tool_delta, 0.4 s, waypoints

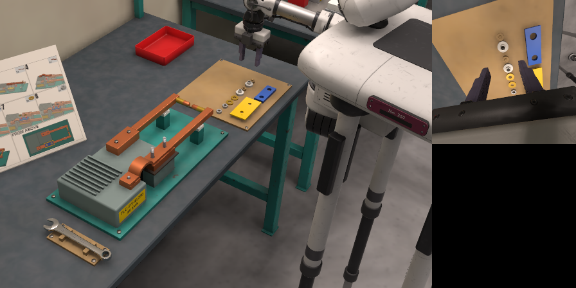R 163 1073 1772, 0 100 0, 84 0 -54, 50. Base. Camera 2044, 3 63 77, 100 -5 0

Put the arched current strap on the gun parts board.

R409504463500500500500 B500500500
